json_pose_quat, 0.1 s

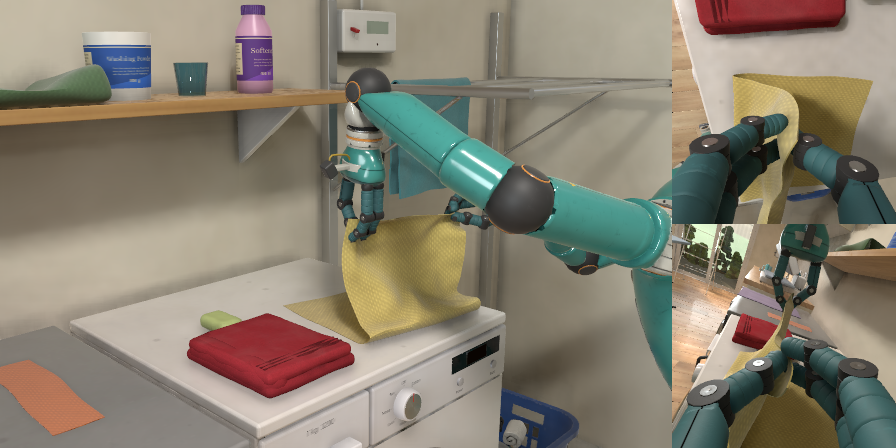R 393 323 1034, 16 99 -6, 89 -12 44, 0, tips 0 -6 146, 12 6 147, -12 7 148. L 433 551 1035, 13 -3 -99, 98 -13 14, 0, tips 0 5 147, 12 -5 147, -12 -4 148. Camera -362 1394 1317, 69 -69 -23, -71 -71 0
{"right": {"position": [0.393, 0.323, 1.034], "rotation": [0.317, -0.432, -0.584, -0.609], "gripper": 0.000, "thumb": [0.000, -0.006, 0.146], "index": [0.012, 0.006, 0.147], "middle": [-0.012, 0.007, 0.148]}, "left": {"position": [0.433, 0.551, 1.035], "rotation": [0.057, 0.749, 0.659, 0.039], "gripper": 0.000, "thumb": [0.000, 0.005, 0.147], "index": [0.012, -0.005, 0.147], "middle": [-0.012, -0.004, 0.148]}}

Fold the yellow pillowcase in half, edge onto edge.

{"right": {"position": [0.410, 0.321, 1.021], "rotation": [0.328, -0.450, -0.574, -0.600], "thumb": [0.000, 0.010, 0.138], "index": [0.012, -0.006, 0.142], "middle": [-0.012, -0.006, 0.142]}, "left": {"position": [0.451, 0.549, 1.022], "rotation": [0.044, 0.750, 0.659, 0.034], "thumb": [0.000, -0.012, 0.138], "index": [0.012, 0.006, 0.141], "middle": [-0.012, 0.010, 0.142]}}
